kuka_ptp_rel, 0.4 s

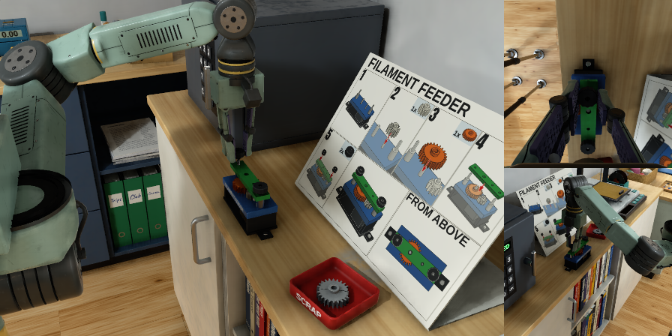R joints -92 112 67 107 62 104 64, 577 226 975, 0 0 -100, 100 6 0, 24. Torso joints 555. Base. Camera 340 -564 1405, 27 82 -50, 95 -32 0

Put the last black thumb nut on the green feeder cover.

PTP_REL {A1 0.08, A2 -0.17, A3 0.23, A4 0.23, A5 0.20, A6 -0.23, A7 -0.15}
GRIP(14.7)
